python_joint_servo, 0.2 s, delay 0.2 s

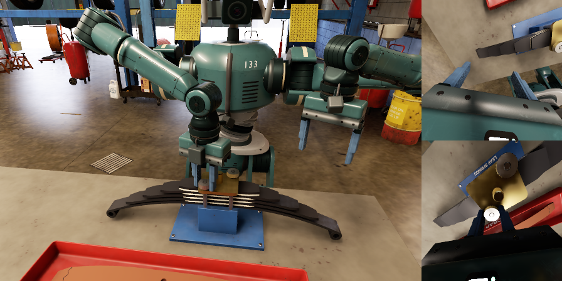R joints 121 14 -120 103 -63 65 94, 409 -28 160, 0 0 -100, 34 94 0, 31. L joints 104 59 -83 118 -74 103 -149, 378 237 253, 0 0 -100, -50 -87 0, 90. Torso joints 405. Base. Camera 934 64 540, -88 -13 -45, -15 99 0
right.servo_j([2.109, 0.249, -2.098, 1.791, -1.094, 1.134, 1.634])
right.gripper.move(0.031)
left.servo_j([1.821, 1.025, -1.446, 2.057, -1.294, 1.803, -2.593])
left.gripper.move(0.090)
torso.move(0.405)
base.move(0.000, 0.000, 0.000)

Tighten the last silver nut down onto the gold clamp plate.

right.servo_j([2.111, 0.252, -2.094, 1.791, -1.093, 1.138, 1.625])
right.gripper.move(0.046)
